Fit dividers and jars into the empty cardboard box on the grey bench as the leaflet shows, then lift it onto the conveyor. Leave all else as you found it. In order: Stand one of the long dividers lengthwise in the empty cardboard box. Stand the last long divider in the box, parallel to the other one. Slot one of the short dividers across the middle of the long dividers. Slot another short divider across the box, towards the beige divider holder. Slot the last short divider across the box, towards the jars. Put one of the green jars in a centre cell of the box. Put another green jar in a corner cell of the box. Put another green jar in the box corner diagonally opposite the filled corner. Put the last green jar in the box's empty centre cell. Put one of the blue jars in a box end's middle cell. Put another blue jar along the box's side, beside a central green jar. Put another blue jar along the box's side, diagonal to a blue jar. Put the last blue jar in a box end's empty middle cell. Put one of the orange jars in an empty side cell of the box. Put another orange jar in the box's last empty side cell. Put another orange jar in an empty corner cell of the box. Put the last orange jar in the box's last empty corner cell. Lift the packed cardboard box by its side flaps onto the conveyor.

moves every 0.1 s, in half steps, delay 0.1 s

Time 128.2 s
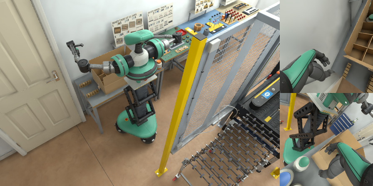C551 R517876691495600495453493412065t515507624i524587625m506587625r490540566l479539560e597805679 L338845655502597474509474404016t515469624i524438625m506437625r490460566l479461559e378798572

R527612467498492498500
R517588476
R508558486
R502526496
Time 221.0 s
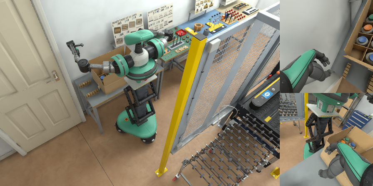C551 R517864709529595491458504409065t515507624i524587625m506587625r490540566l478539559e579805694 L338845655502597474509474404016t515469624i524438625m506437625r490460566l479461559e378797573

R596576576500498488500
R592584574500498488500
R584594568e472522511
R576600560
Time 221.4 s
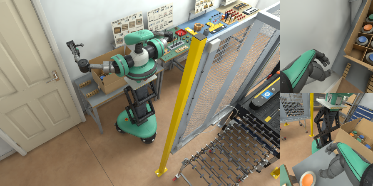C551 R536880725536593490458506409065t515507624i524587625m506587625r490540566l478539559e576809695 L338845655502597474509474404016t515469624i524438625m506437625r490460566l479461559e378798573

R563592548502498498500
R543576531
R524550517
R510522506
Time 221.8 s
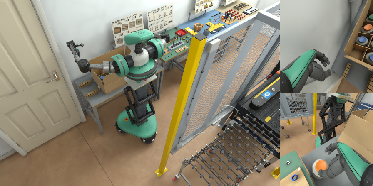C551 R547898733536593489459506409065t515507624i524587625m506587625r490540566l478539559e569816697 L338845656502597474509474404016t515469624i524438625m506437625r490460566l479461559e378798573

hold
hold
R500520500502500498500
R500540500
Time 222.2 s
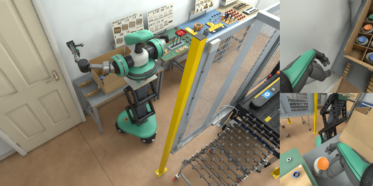C551 R548899734537593490459507409065t515507624i524587625m506587625r490540566l479539559e568817697 L338845655502597474509474404016t515469624i524438625m506437625r490460566l479461559e378798573

R498550498
R500548498t500503500i500496500m500497500
R500542498t500504500i500498500m500499500
R500532498t500511500i500494501m500495500r500500498l500500499
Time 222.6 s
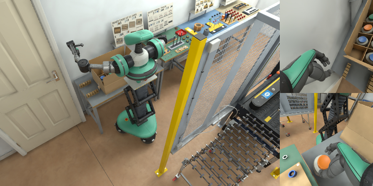C551 R547909733537592490459507409063t515508624i524585625m506586625r490540566l478539559e562822697 L338845656502597474509474404016t515469624i524438625m506437625r490460566l479461559e378798573

R498516500t500501500i500499500m500499500r499500500l501500500
R500506500t500508500i500494500m500495500r500500499l501500499
Rt500498500i500500499m500499500r500500501l500500501
Rt500501500i500498500m500500501
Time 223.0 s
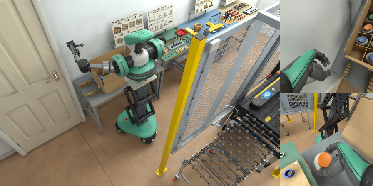C551 R547913733537592490459507409053t515514625i524581625m506583625r490540566l479539559e561824697 L338845655502597474509474404016t515469624i524438625m506437625r490460566l479461559e378798573

R500500502502500500500t500499500i500495500m500501500
hold
Rt500501500i500499500m500499500
Rt501511499i499498500m500495499r500500499l501500499
Rt501520497i499494499m500491498r500500497l501500497
R500496498t502524496i499490499m500489498
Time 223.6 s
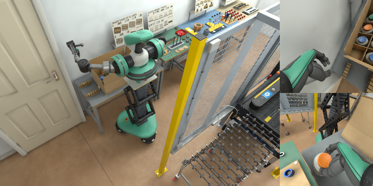C551 R547913734537592491459508409051t515514624i524579625m506583625r490540566l479539559e561824697 L338845655502597474509474404016t515469624i524438625m506437625r490460566l479461559e378798573

R500484498i499489499r500500497l501500497
R500468498t502523495i499486498m499487498r500500497l501500498
R496450496m499488498l501500498
R492440492r500500497l500500498e534462501
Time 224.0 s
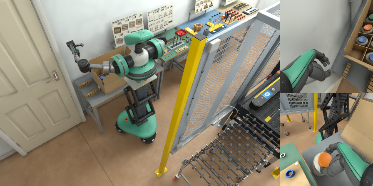C551 R547908733537592491459508409048t515517624i524579626m506581625r490540562l479539556e566820697 L338845656502597474509474404016t515469624i524438625m506437625r490460566l479461559e378798573

R492444492
R494456494m500489498r500501497l500500498
R496476496
hold
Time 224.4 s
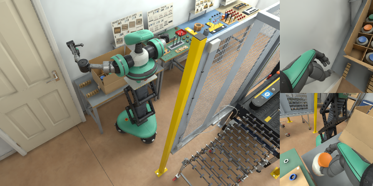C551 R546898732537592492459508409048t515517624i524579626m506580625r490540559l479540553e571815697 L338845655502597474509474404016t515469624i524438625m506437625r490460566l479461559e378797573

Rr500501498l500501499
hold
R500494500
R496472498r499501499l500501499
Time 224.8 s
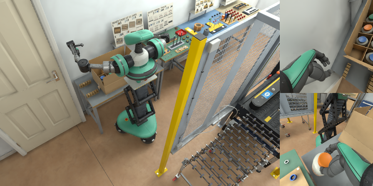C551 R546898732537592491459508409048t515517624i524579626m506580625r490541557l478540552e571815697 L338845656502597474509474404016t515469624i524438625m506437625r490460566l479461559e378797573

R492444496
R486410490504500498500
R478386483506502496500
R471374477510502496500
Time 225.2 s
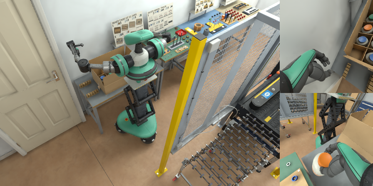C551 R544884731538592493459510409048t515517624i524579626m506580625r490542556l478541551e578808695 L338845656502597474509474404016t515469624i524438625m506437625r490460566l479461559e378797573

R465372471512500494500
R457374465512500494500
R447380457514500492500e514464494
R437390446512500492500e500470502
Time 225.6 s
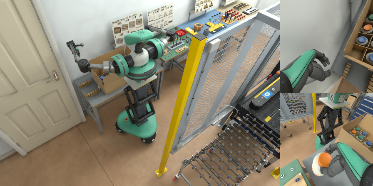C551 R536858725541591502460521411048t515517624i524579626m506580625r490542556l478541551e584800692 L338845655502597474509474404016t515469624i524438625m506437625r490460566l479461559e378797573

R430398438512498494500
R422410432508496496500
R416424426506494496500
R408440420502492498500
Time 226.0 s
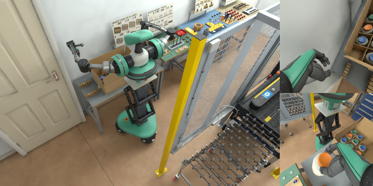C551 R522838712545589512463530412048t515517624i524579626m506580625r490542556l478541551e579797695 L338845655502597474509474404016t515469624i524438625m506437625r490460566l479461559e378797573

R400454417498490500500
R398470415492488502500e421488534
R396486413490488504500
R398510413486488504500
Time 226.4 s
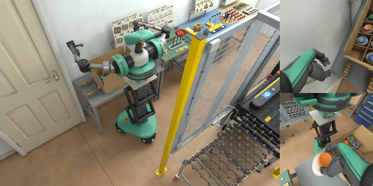C551 R502829695544589514470529409048t515517624i524579626m506580625r490542556l478541551e563795702 L338845655502597474509474404016t515469624i524438625m506437625r490460566l479461559e378798573

R402534417484488504500
R418566428482488506500
R433594442482490506500e440542504
R455618459484490506500e458550499
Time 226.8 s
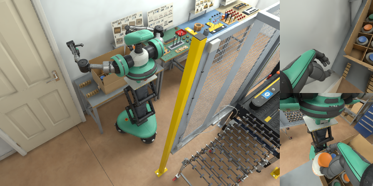C551 R483838678541591508478518404048t515517624i524579626m506580625r490542556l478541551e546801705 L338845655502597474509474404016t515469624i524438625m506437625r490460566l479461559e378798573

R473630473488492506500t501522496r500501499e472554495
R488632484490494504500
R496624492492496504500
R500600496
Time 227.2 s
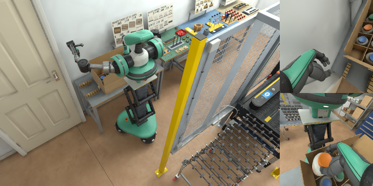C551 R478867673539592501483508402048t515516624i524579625m506580625r490543556l478541551e542813703 L338845655502597474509474404016t515469624i524438625m506437625r490460566l479461559e378798573

R502570498498498502500
R502534498
hold
R500500500
